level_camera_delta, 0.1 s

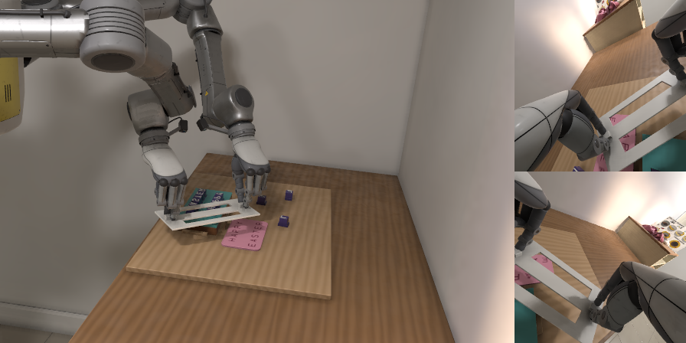R -144 494 1096, 0 100 0, 53 0 -85, 2, tips 16 35 134, 18 58 136, 7 48 68, -11 46 60. L 14 493 1193, 0 100 0, -53 0 85, 2, tips 16 -35 134, 18 -58 135, 7 -48 68, -11 -47 60. Base. Camera 1431, 3 33 94, 100 -9 0

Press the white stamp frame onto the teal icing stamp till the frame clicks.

R504499507500490500498t501512497i501489496m500499500r500500500 L493500520500490500498t500488497i502510497m500500500r500501500
